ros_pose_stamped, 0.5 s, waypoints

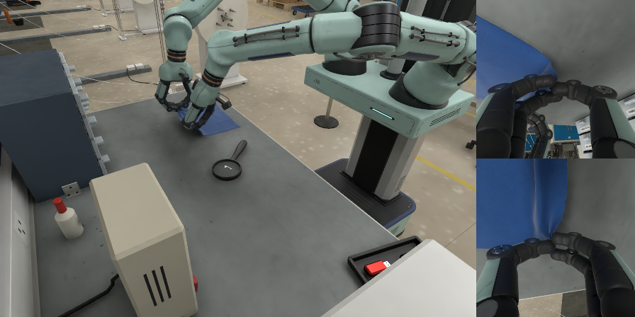R 755 -298 32, 17 -1 -99, 99 -4 17, 0, tips 0 -13 157, 15 2 159, -15 2 159. L 751 -152 36, 29 -29 -91, 81 58 8, 0, tips 0 4 156, 15 -10 157, -15 2 158. Camera 1046 613 532, -41 -67 -61, -85 52 1
right_pose: {position: {x: 0.7550, y: -0.2978, z: 0.0319}, orientation: {x: 0.717, y: 0.692, z: 0.058, w: 0.061}}
right_gripper: {position: 0.0000}
right_thumb: {thumb_x: 0.0000, thumb_y: -0.0125, thumb_z: 0.1571}
right_index: {index_x: 0.0152, index_y: 0.0021, index_z: 0.1591}
right_middle: {middle_x: -0.0152, middle_y: 0.0017, middle_z: 0.1589}
left_pose: {position: {x: 0.7511, y: -0.1522, z: 0.0364}, orientation: {x: 0.457, y: 0.864, z: -0.059, w: 0.202}}
left_gripper: {position: 0.0000}
left_thumb: {thumb_x: 0.0000, thumb_y: 0.0040, thumb_z: 0.1565}
left_index: {index_x: 0.0152, index_y: -0.0096, index_z: 0.1569}
left_middle: {middle_x: -0.0152, middle_y: 0.0017, middle_z: 0.1577}

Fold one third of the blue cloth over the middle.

right_pose: {position: {x: 0.7312, y: -0.2973, z: 0.0196}, orientation: {x: 0.700, y: 0.675, z: 0.161, w: 0.166}}
right_thumb: {thumb_x: 0.0000, thumb_y: 0.0028, thumb_z: 0.1474}
right_index: {index_x: 0.0152, index_y: -0.0112, index_z: 0.1508}
right_middle: {middle_x: -0.0152, middle_y: -0.0109, middle_z: 0.1507}
left_pose: {position: {x: 0.7304, y: -0.1521, z: 0.0254}, orientation: {x: 0.459, y: 0.832, z: -0.007, w: 0.311}}
left_gripper: {position: 0.0004}
left_thumb: {thumb_x: 0.0000, thumb_y: -0.0089, thumb_z: 0.1463}
left_index: {index_x: 0.0152, index_y: 0.0002, index_z: 0.1522}
left_middle: {middle_x: -0.0152, middle_y: 0.0111, middle_z: 0.1512}
